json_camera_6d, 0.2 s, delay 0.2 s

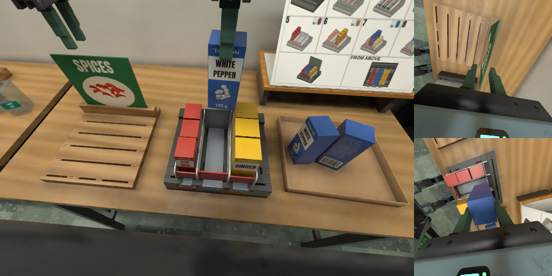R 35 -159 293, 0 58 82, 14 -81 57, 49. L -295 -220 390, 0 58 82, 8 -81 58, 28. Base. Camera 1280, 0 -58 -81
{"right": {"position": [0.035, -0.159, 0.293], "rotation": [-0.990, -0.116, 0.083, 0.143, -0.809, 0.570], "gripper": 0.049}, "left": {"position": [-0.295, -0.220, 0.390], "rotation": [-0.996, -0.068, 0.049, 0.084, -0.813, 0.576], "gripper": 0.028}, "base": [0.000, 0.000, 0.000]}

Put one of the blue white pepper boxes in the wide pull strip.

{"right": {"position": [0.025, -0.150, 0.302], "rotation": [-0.996, -0.074, 0.053, 0.091, -0.814, 0.574], "gripper": 0.043}, "left": {"position": [-0.295, -0.220, 0.390], "rotation": [-0.996, -0.068, 0.049, 0.084, -0.813, 0.576], "gripper": 0.028}, "base": [0.000, 0.000, 0.000]}
